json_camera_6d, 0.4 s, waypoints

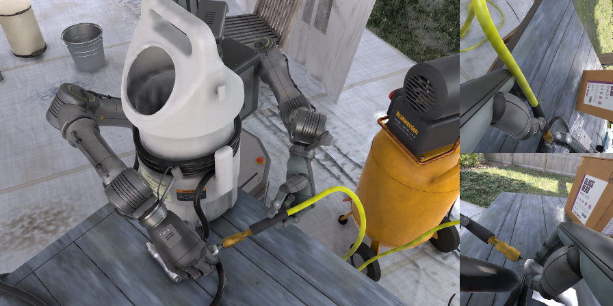R -48 234 918, 40 46 79, 52 60 -61, 23, tips 16 31 148, 20 72 149, 5 71 149, -15 68 145, -32 69 130. L 108 152 934, -72 59 -36, -51 -81 -30, 4, tips 17 -41 147, 19 -72 149, 8 -53 75, -12 -51 66, -26 -49 61. Camera 1667, 0 -69 -72
{"right": {"position": [-0.048, 0.234, 0.918], "rotation": [0.757, -0.653, -0.007, 0.516, 0.605, -0.607], "gripper": 0.023, "thumb": [0.016, 0.031, 0.148], "index": [0.020, 0.072, 0.149], "middle": [0.005, 0.071, 0.149], "ring": [-0.015, 0.068, 0.145], "little": [-0.032, 0.069, 0.130]}, "left": {"position": [0.108, 0.152, 0.934], "rotation": [0.467, 0.033, -0.884, -0.511, -0.805, -0.300], "gripper": 0.004, "thumb": [0.017, -0.041, 0.147], "index": [0.019, -0.072, 0.149], "middle": [0.008, -0.053, 0.075], "ring": [-0.012, -0.051, 0.066], "little": [-0.026, -0.049, 0.061]}}

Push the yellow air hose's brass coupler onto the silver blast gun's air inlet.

{"right": {"position": [-0.046, 0.232, 0.917], "rotation": [0.759, -0.651, -0.011, 0.512, 0.607, -0.607], "gripper": 0.008, "thumb": [0.023, 0.073, 0.131], "index": [0.023, 0.046, 0.138], "middle": [0.005, 0.062, 0.146], "ring": [-0.014, 0.063, 0.144], "little": [-0.032, 0.069, 0.130]}, "left": {"position": [0.100, 0.154, 0.932], "rotation": [0.461, 0.031, -0.887, -0.513, -0.806, -0.295], "gripper": 0.000, "thumb": [0.019, -0.077, 0.130], "index": [0.027, -0.028, 0.124], "middle": [0.008, -0.053, 0.075], "ring": [-0.012, -0.052, 0.066], "little": [-0.025, -0.049, 0.061]}}
